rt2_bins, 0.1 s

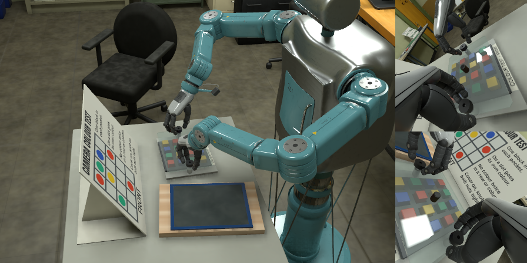R 494 -156 54, 0 -1 -100, 92 38 -1, 32, tips 16 23 124, 24 70 125, 6 70 125. L 510 32 53, 0 1 -100, -35 94 1, 33, tips 15 -23 125, 24 -70 125, 6 -71 126. Base. Camera 837 1112 1024, -25 -76 -60, -95 30 2

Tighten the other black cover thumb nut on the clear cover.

0 128 128 128 129 128 157 169 128 128 128 128 128 128 128 128 128 128 128 128 128 129 155 167 128 128 128 128 128 128 128 128 128 128 128 128
